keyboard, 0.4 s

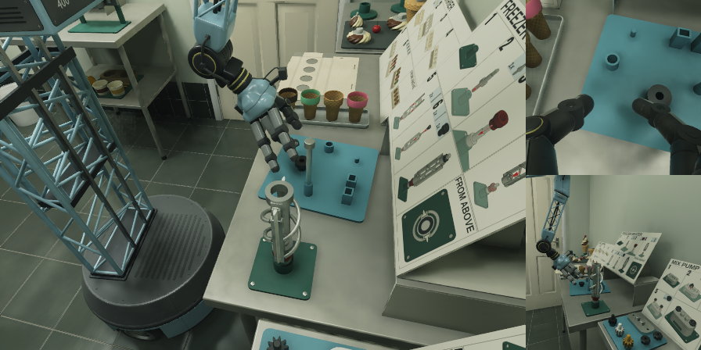R 39 520 671, 65 75 -11, -17 1 -98, 48, tips 0 -37 176, 30 125 157, 0 34 178, -30 125 157. Camera 588, -6 71 71, 100 8 0

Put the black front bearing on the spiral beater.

> a3 r4 s24 e9 j1 x1
